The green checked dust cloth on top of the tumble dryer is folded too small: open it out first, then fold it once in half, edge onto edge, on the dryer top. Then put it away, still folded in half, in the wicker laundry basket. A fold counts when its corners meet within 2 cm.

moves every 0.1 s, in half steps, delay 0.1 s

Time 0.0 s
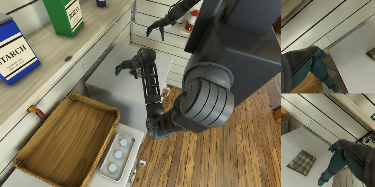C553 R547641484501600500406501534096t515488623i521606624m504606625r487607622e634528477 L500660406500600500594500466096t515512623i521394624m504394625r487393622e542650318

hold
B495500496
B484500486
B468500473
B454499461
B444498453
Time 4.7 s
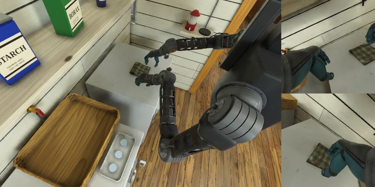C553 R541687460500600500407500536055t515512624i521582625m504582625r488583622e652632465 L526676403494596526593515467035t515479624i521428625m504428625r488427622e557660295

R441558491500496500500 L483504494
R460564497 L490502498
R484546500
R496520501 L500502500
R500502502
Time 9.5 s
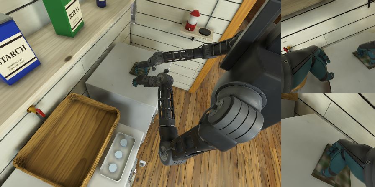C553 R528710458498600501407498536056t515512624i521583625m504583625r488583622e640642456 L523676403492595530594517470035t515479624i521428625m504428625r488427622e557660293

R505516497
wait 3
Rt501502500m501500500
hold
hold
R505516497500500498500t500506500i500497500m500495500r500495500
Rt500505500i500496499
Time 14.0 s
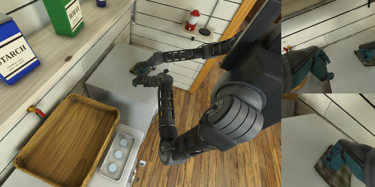C553 R528710458498600500407498536000t514539622i521545624m505542623r487547622e639642456 L523676403492595530594517470035t515479624i521428625m504428625r488427622e557660293

hold
hold
hold
R502498498t504524489i498483491m500496497r500502500
R502492500t502509497i500500499m499511502r499513502
R500488500t501482503i502525503m499528504r498529502
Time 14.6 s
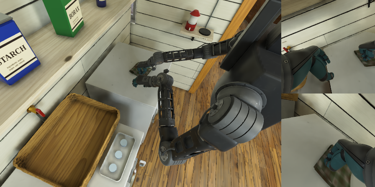C553 R528710458498600500407498536000t515541622i521548625m504545623r487550622e640642456 L523676402492595530594517470035t515479624i521428625m504428625r488427622e557660293

R498486502t500467503i502537501m499542503r499536501
R500490502500502500500t500466503i500534501m501529501r501524499
R501494504500506500500t500480500i499520498
R502498502500508500500m501507499r501506498
R500498502500508500500m500505499
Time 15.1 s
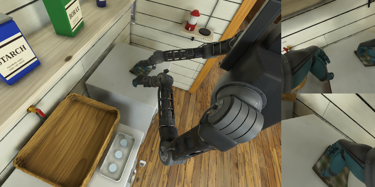C553 R528707459498600500408498539063t515507624i521586625m504584626r487585622e640642456 L523676402492595530594517470035t515479624i521428625m504428625r488427622e557660293

R499498504500508500500t500499500
R501498504498508500500
R501498504500508498500
R501498504500508498500
R499498504500508500500
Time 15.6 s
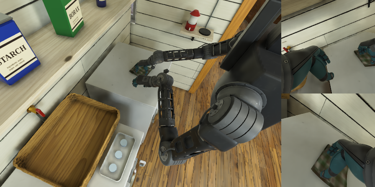C553 R528707460499600500411499545066t515506624i521587625m504587625r487588621e640642455 L523676402492595530594517470035t515479624i521428625m504428625r488427622e557660293

R501498504500508500500
R501498504500508500500
R499498504500506500500
R499498504500506500500
R501498504500508498500
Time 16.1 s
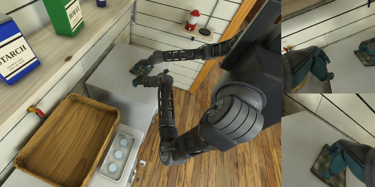C553 R528706461499600500414499551066t515506624i521587625m504587625r487588621e639643454 L523676402492595530594517470035t515479624i521428625m504428625r488427622e557660293

R501498504498508498500
R501500504498508500500
R501498504500508500500
R501500504500508500500
hold
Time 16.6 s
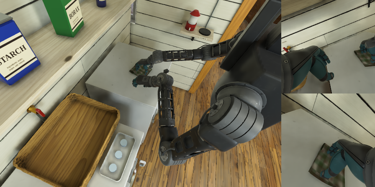C553 R529706462500600500418500557066t515506624i521587625m504587625r487588621e639644454 L523676402492595530594517470035t515479624i521428625m504428625r488427622e557660293

R502500502
hold
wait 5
R500502498
hold
hold
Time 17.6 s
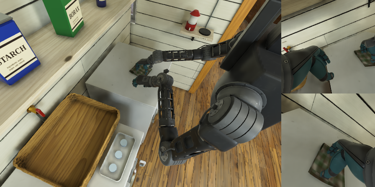C553 R529706462500600500418500558066t515506624i521587625m504587625r487588621e639644453 L523676402492595530594517470035t515479624i521428625m504428625r488427622e557660293

hold
R502506500
R502512500502500500500
R502516500
R502514500
hold
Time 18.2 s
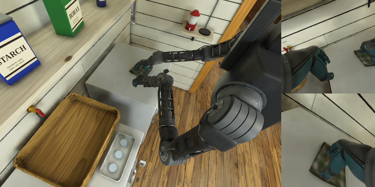C553 R529709462500600500418499557066t515506624i521587625m504587625r487588621e639645453 L523676402492595530594517470035t515479624i521428625m504428625r488427622e557660293

hold
R500502500i499500501
hold
hold
hold
hold
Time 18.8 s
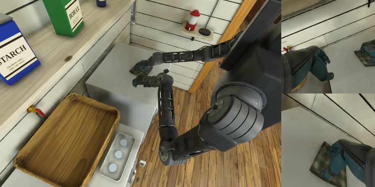C553 R529709462499600500418499557066t515506624i521587626m504587625r487588621e639645453 L523676402492595530594517470035t515479624i521428625m504428625r488427622e557660293

R500506500
R500510500
R500512500500500498500
R502514500i501501499
R502516500
hold
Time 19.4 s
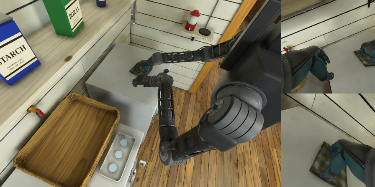C553 R529710462499600501418498557065t515506624i521586625m504587625r487588621e639645452 L523676403492595530594517470035t515479624i521428625m504428625r488427622e557660293

R504516499i501503500
hold
Ri501504501m500502501
Rt500501500
Ri501504501
Ri501504500m499502500
Rt500506500i500497500m500496500r500495500
R505516497498500498500i500496500m500495500
R505518497500500500500i500495500r500495500
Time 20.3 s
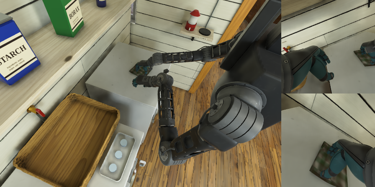C553 R528710463498600502418497557062t515509624i521585625m504585625r487584621e639645452 L523676403492595530594517470035t515479624i521428625m504428625r488427622e557660293

Rt500505500i500494500m500495500r500495500
Rm500495500
Rt500505500m500496500
hold
Rt500505500
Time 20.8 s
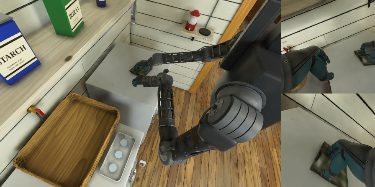C553 R528710463497600502418496557057t515510624i521584625m504579625r487580621e639645452 L523676403492595530594517470035t515479624i521428625m504428625r488427622e557660293

Rt501508500m500498499r500496500
Rt501521498i500488500m500494499
Rt503533493i500480498m500490498
Rt503536491i500477497m500490498r500497500
R507516497t503530490i500478495m500489497r500493500
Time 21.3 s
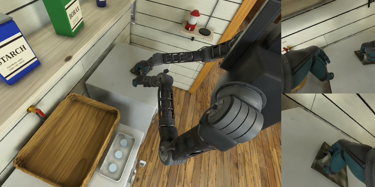C553 R528710463497600502418496557018t517537620i521571624m504570623r487575621e639645452 L523676403492595530594517470035t515479624i521428625m504428625r488427622e557660293

Rt501517494i500482496m500489499r500490500
Ri500486497m500490500r500491500
Rt501510496i499486497m500491499r500493500
Rt501513495i499485496m500491499r500494500
Rt501515494i499485495m500490498r500494500
